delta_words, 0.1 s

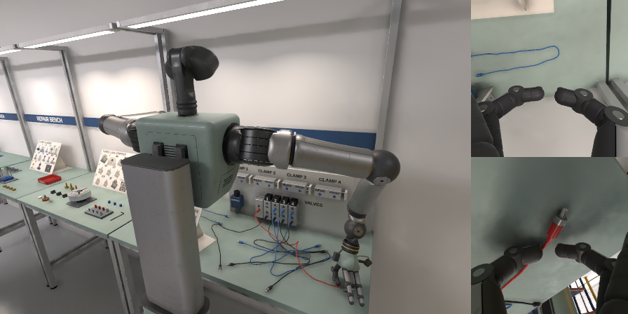R 357 785 768, -27 93 -25, 17 -22 -96, 13, tips 0 -17 129, 23 97 134, 0 14 131, -23 102 129. L -397 513 1419, 6 100 5, -66 0 75, 11, tips 0 15 129, 23 -101 130, 0 -14 131, -23 -101 130. Base. Camera 793, -2 31 95, 100 5 0

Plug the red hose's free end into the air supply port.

R right 1 up 23 away 1 tipaway 0t500500501i500504497m500500500r500500500 L right 0 tipaway 0 open 1t500501500i500498499m500500500r500498499 B500500500
